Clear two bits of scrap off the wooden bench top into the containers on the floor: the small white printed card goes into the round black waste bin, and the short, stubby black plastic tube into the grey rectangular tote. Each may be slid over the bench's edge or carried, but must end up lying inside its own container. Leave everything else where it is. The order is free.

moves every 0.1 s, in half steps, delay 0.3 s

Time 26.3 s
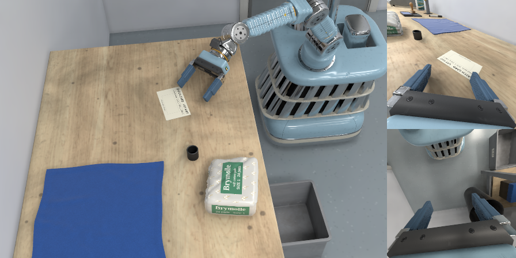C549 R517772681500600500507500400094e573745729 L486765513440537429425503565094e589754598

L515502506
L518502506
L518502506
L517502507
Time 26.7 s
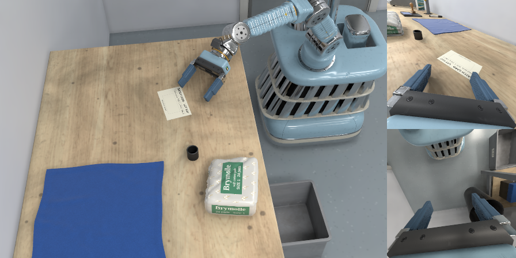C549 R517772681500600500507500400094e573745729 L487766514440536429425503566094e589753598

L517502507
L517502507
L517502507
hold
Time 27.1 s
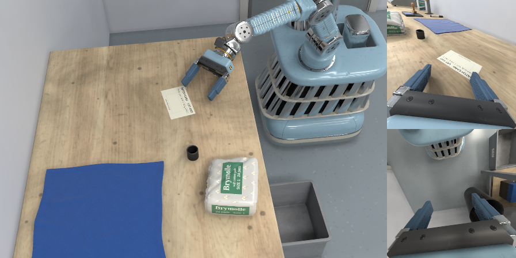C549 R517772681500600500507500400094e573745729 L489766514440536429424503565094e592752599

L508502503
hold
hold
hold
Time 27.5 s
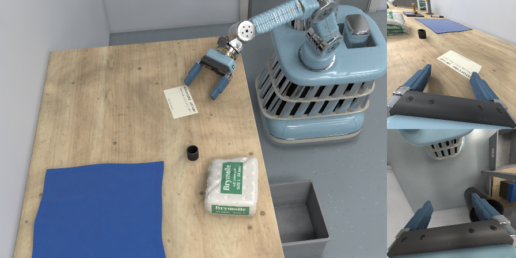C549 R517772681500600500507500400094e573745729 L491766515440536429424503565094e594750600

L511502506
L515502506501502496500
L520502507
L518502506
L518502506499502494500
L519502504498504496500
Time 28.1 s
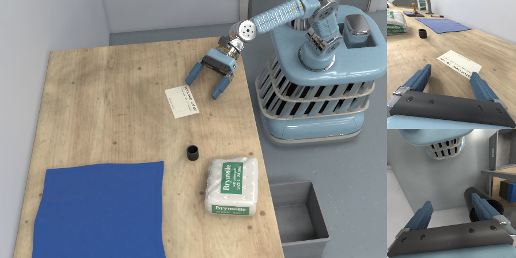C549 R517772681500600500507500400094e573745729 L492765515440536429425503566094e595750601

L521502505
L521502505
L520502507501502496500
L518502506
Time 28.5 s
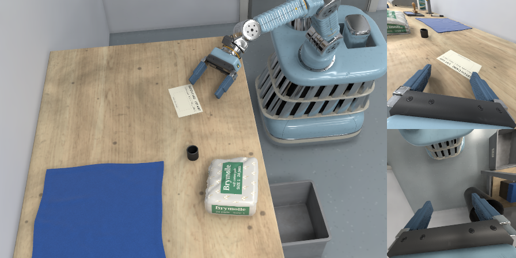C549 R517772681500600500507500400094e573745729 L495765516439537430426504567094e598748602

L518502506
L518502506500502497500
L518502506
L519502504500504497500
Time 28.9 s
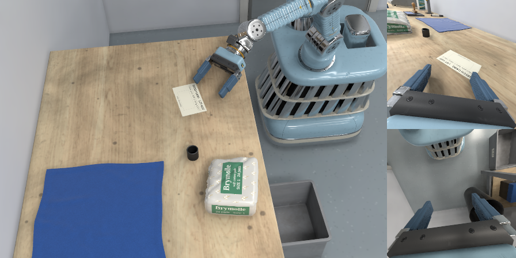C549 R517772681500600500507500400094e573745729 L498765517438537431426503568094e601747603

L521502505
L521502505
L514502505499502494500
hold
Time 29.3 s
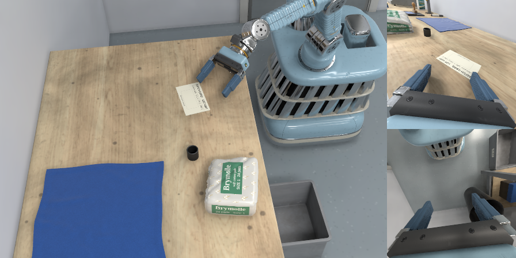C549 R517772681500600500507500400094e573745729 L501766518437536432428503569094e605745604

hold
L503502502
hold
L506502505
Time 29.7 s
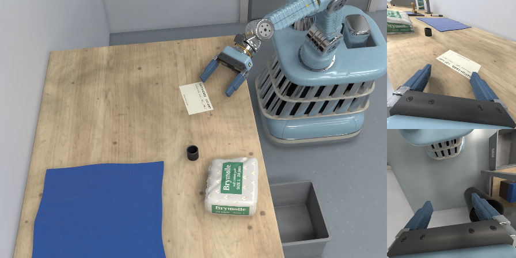C549 R517772681500600500507500400094e573745729 L503765518436537432428504569094e606745605

L511502506
L517502507500502497500
L520502507
L518502506500504497500
L517502507
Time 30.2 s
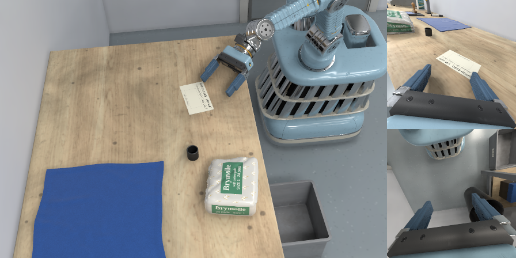C549 R517772681500600500507500400094e573745729 L504765519436537432428504570094e607744605

L518502506
L517502507
L518502509499502494500
L520502507501504496500
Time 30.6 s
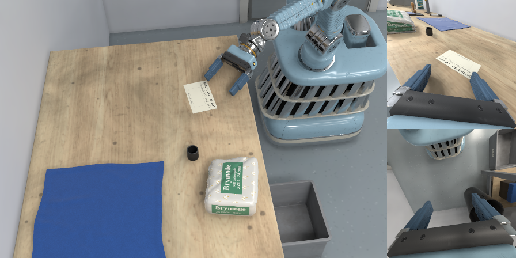C549 R517772681500600500507500400094e573745729 L507765519435536433429503571094e609744606

L521502508
L517502507500504497500
L517502507
L520502507
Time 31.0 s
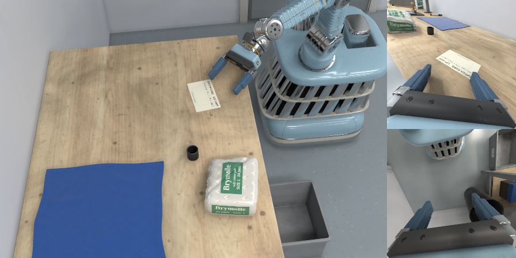C549 R517772681500600500507500400094e573745729 L510765520434537434430503572094e612743608

L521502508
L518502509500502497500
L518502509
L518502509500504497500
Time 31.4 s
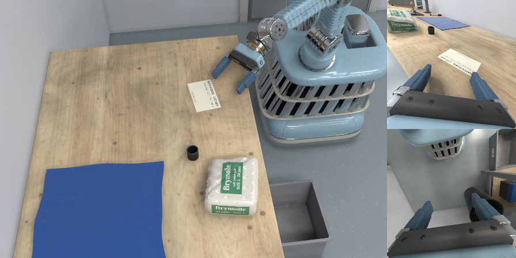C549 R517772681500600500507500400094e573745729 L512766521434536435431503572094e615742609

L518502509
L520502507500504497500
L517502507
hold
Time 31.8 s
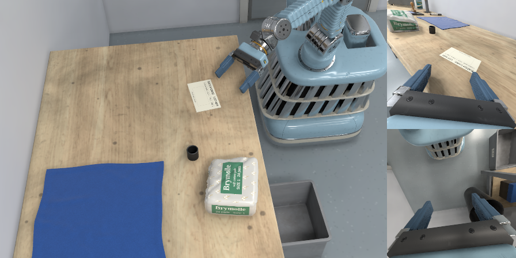C549 R517772681500600500507500400094e573745729 L515765522433537436432504573094e616741610

hold
hold
L498484493501496496500
L487466480505490494500
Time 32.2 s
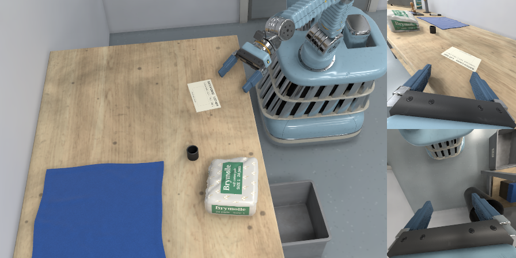C549 R517772681500600500507500400094e573745729 L517765523432536436433503574094e618741612

L468456466508480493500
L458462456509470494500
L452470460505462496500
L453476470503458500500
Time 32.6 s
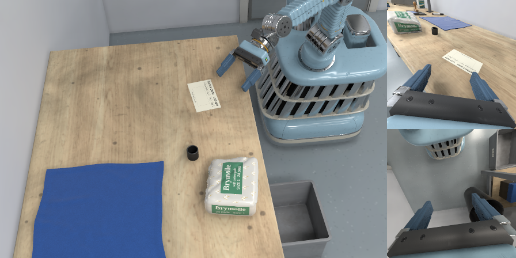C549 R517772681500600500507500400094e573745729 L514761519438541433428504569094e613742608

L452482487502458501500
L457488498499458502500
L460496510496458502500
L462500521495458504500
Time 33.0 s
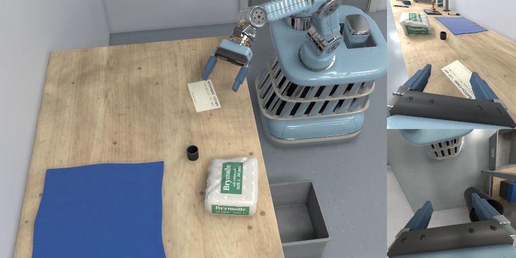C549 R517772681500600500507500400094e573745729 L505757513456545422414503551094e599748602

L465506531492458504500
L470512537490460503500
L477516545490460503500
L484520548490462503500
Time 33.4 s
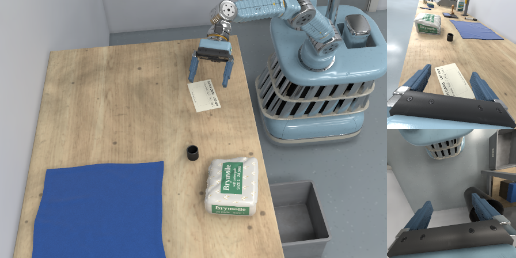C549 R517772681500600500507500400094e574745729 L497757515479543412403502524094e579756602

L489522542492470501500
L495520526493480502500
L502520511496488502500
L504520501
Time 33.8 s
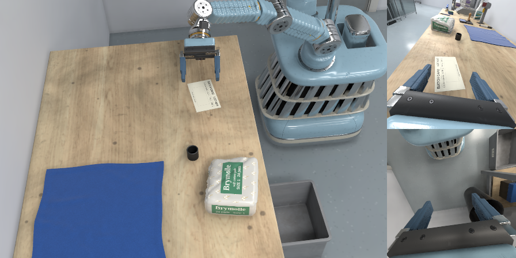C549 R517772681500600500507500400094e574745729 L492762523502538407400501498094e561767608

L502514497
hold
R502498501
hold
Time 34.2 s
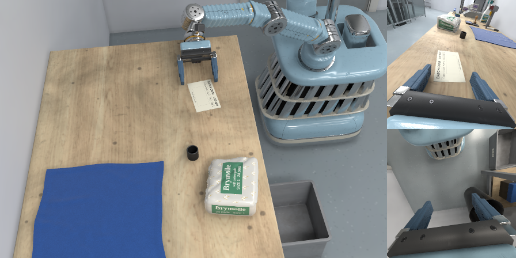C549 R517772681500600500507500400094e574745729 L492766525508535407400499491094e557770610

hold
L503502500502500501470
hold
hold
hold
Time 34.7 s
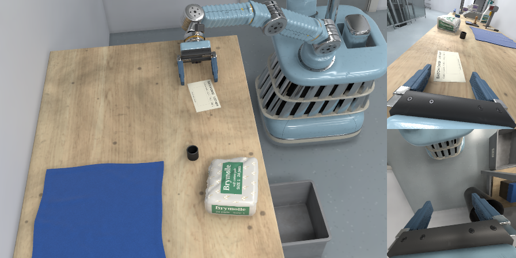C549 R517772681500600500507500400094e574745729 L492766525509535407400500491093e557770610

hold
hold
L509480502497506500500
L520458500494512501500
L533434485490516500500
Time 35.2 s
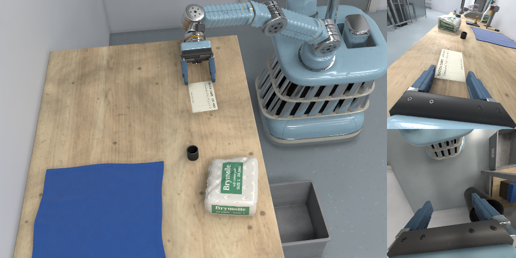C549 R517772681500600500508500400094e574745729 L492766525509535407400500490075e557770610

L537430467490516500500
L537430453487516500500
L537432450487516500500
L532442459490514500500
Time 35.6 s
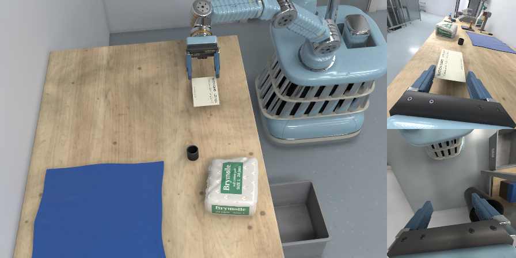C549 R517772681500600500507500400094e574745729 L496758523502531405400500498075e565762609

L525454469492512501500
L513472485
hold
hold
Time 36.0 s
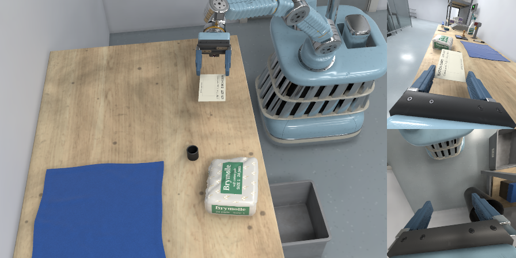C549 R517772681500600500507500400094e574745729 L503745513491523403400500509075e575756606

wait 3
L502496501
Le493500510
hold
L502496504e491498516
